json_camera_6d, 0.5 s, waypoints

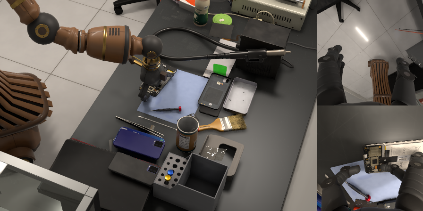R -24 -49 1889, 0 60 80, 52 -68 51, 43, tips 0 -31 129, 23 99 132, 0 30 131, -23 100 131. L -157 -796 2257, -2 63 77, 37 72 -58, 126, tips 0 76 145, 23 -74 147, 0 -74 147, -23 -74 147. Camera 1438, 2 -63 -77
{"right": {"position": [-0.024, -0.049, 1.889], "rotation": [-0.853, -0.418, 0.313, 0.522, -0.683, 0.511], "gripper": 0.043, "thumb": [0.000, -0.031, 0.129], "index": [0.023, 0.099, 0.132], "middle": [0.000, 0.030, 0.131], "ring": [-0.023, 0.100, 0.131]}, "left": {"position": [-0.157, -0.796, 2.257], "rotation": [0.927, -0.276, 0.254, 0.374, 0.724, -0.580], "gripper": 0.126, "thumb": [0.000, 0.076, 0.145], "index": [0.023, -0.074, 0.147], "middle": [0.000, -0.074, 0.147], "ring": [-0.023, -0.074, 0.147]}}

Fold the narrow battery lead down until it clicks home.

{"right": {"position": [-0.024, -0.047, 1.892], "rotation": [-0.853, -0.418, 0.313, 0.522, -0.683, 0.510], "gripper": 0.043, "thumb": [0.000, -0.032, 0.129], "index": [0.023, 0.102, 0.129], "middle": [0.000, 0.029, 0.131], "ring": [-0.023, 0.103, 0.129]}, "left": {"position": [-0.157, -0.796, 2.257], "rotation": [0.927, -0.276, 0.254, 0.374, 0.724, -0.580], "gripper": 0.126, "thumb": [0.000, 0.076, 0.145], "index": [0.023, -0.074, 0.147], "middle": [0.000, -0.074, 0.147], "ring": [-0.023, -0.074, 0.147]}}
